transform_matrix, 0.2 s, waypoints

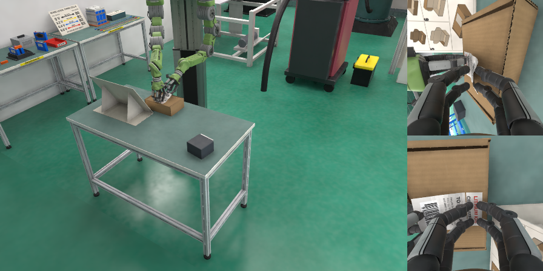R 646 -53 91, 2 0 -100, 92 -39 2, 5, tips 18 -11 147, 18 10 147, -18 10 147, -18 -10 147. L 559 -13 108, 76 -33 -56, -51 22 -83, 8, tips 18 6 147, 18 -17 147, -18 -18 147, -18 6 147. Base. Camera 2547 658 1182, -80 -17 -58, -18 98 -3
right matrix: 0.393 0.919 0.023 0.646 0.920 -0.393 -0.004 -0.053 0.005 0.023 -1.000 0.091; gripper: 0.005; thumb: 0.018 -0.011 0.147; index: 0.018 0.010 0.147; middle: -0.018 0.010 0.147; ring: -0.018 -0.010 0.147
left matrix: -0.400 -0.511 0.761 0.559 -0.916 0.222 -0.333 -0.013 0.001 -0.830 -0.557 0.108; gripper: 0.008; thumb: 0.018 0.006 0.147; index: 0.018 -0.017 0.147; middle: -0.018 -0.018 0.147; ring: -0.018 0.006 0.147
base: 0.000 0.000 0.000

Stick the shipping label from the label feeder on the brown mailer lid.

right matrix: 0.394 0.919 0.014 0.644 0.919 -0.394 -0.009 -0.053 -0.003 0.016 -1.000 0.079; gripper: 0.008; thumb: 0.018 -0.011 0.148; index: 0.018 0.012 0.148; middle: -0.018 0.014 0.148; ring: -0.018 -0.013 0.148
left matrix: -0.400 -0.513 0.759 0.556 -0.916 0.216 -0.337 -0.010 0.009 -0.831 -0.557 0.110; gripper: 0.006; thumb: 0.018 0.004 0.146; index: 0.018 -0.018 0.147; ring: -0.018 0.004 0.146
base: 0.000 -0.001 0.001
